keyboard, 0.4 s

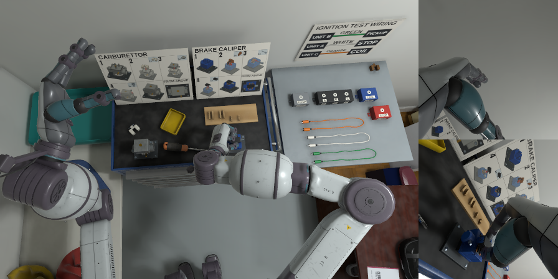R 100 990 257, 59 80 10, -5 -9 100, 7, tips 20 39 153, 24 77 155, 9 56 79. L -225 467 264, 80 -17 57, 56 -14 -82, 119, tips 21 14 152, 30 -130 154, 6 -130 154. Base. Camera 1077, 0 97 25, 100 0 0

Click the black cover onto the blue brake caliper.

R> r1 x1 thumb -1 -9 2 index -1 8 2 middle 0 0 1
